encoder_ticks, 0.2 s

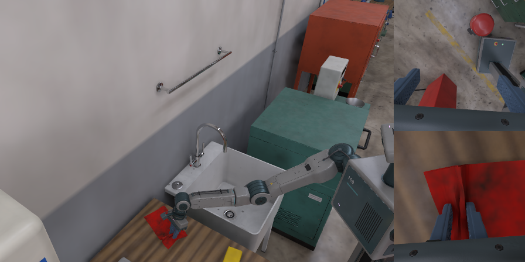R joints 59 6 31 11 -76 -31, 843 -285 896, 25 12 -96, 43 -90 0, 19. L joints 11 146 76 144 -112 -9, 351 531 1589, 0 0 -100, 0 -100 0, 110. Torso joints 809. Camera 945 624 2189, -18 -79 -59, -98 21 2
2719,2112,2401,2178,1183,1691,19,2169,3710,2910,3682,772,1950,110,809

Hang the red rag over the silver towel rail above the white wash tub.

2727,2113,2381,2172,1191,1695,9,2166,3712,2908,3683,772,1949,110,809
